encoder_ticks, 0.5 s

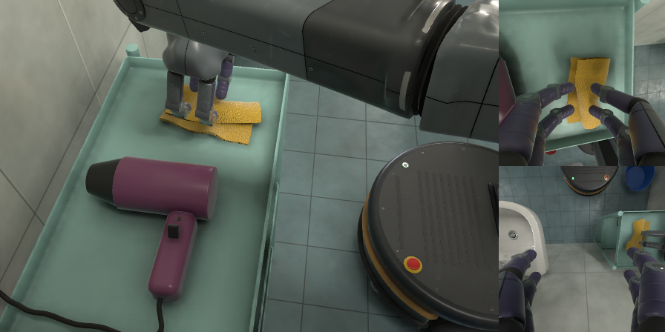R joints 113 30 -93 85 109 -100 -34, 679 -90 1123, 0 0 -100, 0 100 0, 151, tips 22 -87 176, 22 87 176, -22 87 176, -22 -87 176. L joints 92 52 -100 81 -83 73 -69, 686 221 862, 9 -14 -99, -13 -98 12, 26, tips 22 23 176, 22 -22 176, -22 -22 176, -22 22 176. Torso joints 568. Camera 538 698 1356, 9 -58 -81, -99 -15 -1
3331,2386,995,3010,3288,905,1663,151,22,-87,176,22,87,176,-22,87,176,-22,-87,176,3094,2637,907,2970,1105,2881,1258,26,22,23,176,22,-22,176,-22,-22,176,-22,22,176,568

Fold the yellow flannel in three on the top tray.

3330,2386,995,3010,3288,905,1662,151,22,-87,176,22,87,176,-22,87,176,-22,-87,176,3044,2695,936,2996,1148,2790,1160,16,22,18,176,22,-15,175,-22,-15,175,-22,16,175,568
